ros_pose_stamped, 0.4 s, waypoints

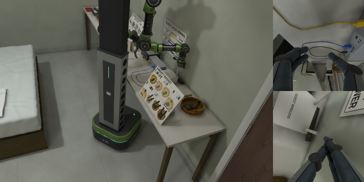R 273 -515 174, 51 -5 -86, 85 -11 51, 0, tips 0 23 143, 12 23 157, -12 24 158. L 311 -55 122, -44 -34 -83, 60 -80 1, 52, tips 0 35 145, 12 -35 146, -12 -34 146. Base. Camera -1458 -892 1208, 71 34 -62, 48 -87 8
right_pose: {position: {x: 0.2734, y: -0.5154, z: 0.1739}, orientation: {x: 0.724, y: 0.637, z: 0.179, w: 0.195}}
right_gripper: {position: 0.0000}
right_thumb: {thumb_x: 0.0000, thumb_y: 0.0228, thumb_z: 0.1426}
right_index: {index_x: 0.0115, index_y: 0.0227, index_z: 0.1573}
right_middle: {middle_x: -0.0115, middle_y: 0.0244, middle_z: 0.1579}
left_pose: {position: {x: 0.3112, y: -0.0553, z: 0.1222}, orientation: {x: 0.908, y: 0.300, z: -0.276, w: 0.098}}
left_gripper: {position: 0.0525}
left_thumb: {thumb_x: 0.0000, thumb_y: 0.0351, thumb_z: 0.1451}
left_index: {index_x: 0.0115, index_y: -0.0346, index_z: 0.1463}
left_middle: {middle_x: -0.0115, middle_y: -0.0344, middle_z: 0.1464}
base: {forward: 0.0000, left: 0.0000, turn_left: 0.000}

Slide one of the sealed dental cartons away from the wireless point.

right_pose: {position: {x: 0.2550, y: -0.5460, z: 0.0829}, orientation: {x: 0.743, y: 0.629, z: 0.143, w: 0.180}}
right_thumb: {thumb_x: 0.0000, thumb_y: 0.0380, thumb_z: 0.1314}
right_index: {index_x: 0.0115, index_y: 0.0103, index_z: 0.1555}
right_middle: {middle_x: -0.0115, middle_y: 0.0148, middle_z: 0.1569}
left_pose: {position: {x: 0.3108, y: -0.0547, z: 0.1223}, orientation: {x: 0.908, y: 0.300, z: -0.276, w: 0.099}}
left_thumb: {thumb_x: 0.0000, thumb_y: 0.0346, thumb_z: 0.1453}
left_index: {index_x: 0.0115, index_y: -0.0337, index_z: 0.1464}
left_middle: {middle_x: -0.0115, middle_y: -0.0341, middle_z: 0.1464}
base: {forward: -0.0001, left: 0.0003, turn_left: 0.001}
